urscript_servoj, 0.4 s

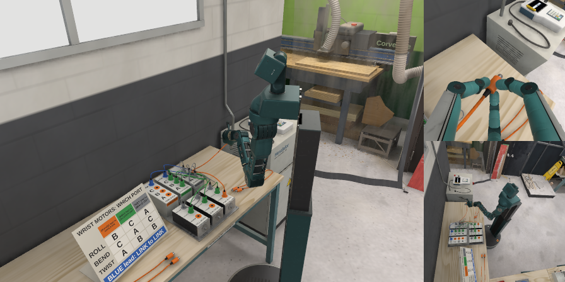R joints 63 7 121 24 -64 114, 316 -442 256, 12 -71 -70, -96 9 -26, 15, tips 0 -18 153, 10 6 149, -16 9 152. Torso joints 783. Base. Camera -25 1326 1252, 22 -85 -48, -97 -24 -2
servoj([1.0963, 0.1308, 2.1116, 0.4129, -1.1130, 1.9917])
rq_move(229)
set_thumb([0.000, -0.018, 0.153])
set_index([0.010, 0.006, 0.149])
set_middle([-0.016, 0.009, 0.152])
set_torso([0.783])
set_base([0.000, 0.000, 0.0000])

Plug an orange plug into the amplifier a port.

servoj([1.0806, 0.1207, 2.2619, 0.4980, -1.1871, 2.0891])
rq_move(254)
set_thumb([0.000, -0.011, 0.150])
set_index([0.010, 0.005, 0.148])
set_middle([-0.009, 0.003, 0.148])
set_base([0.000, 0.000, 0.0003])
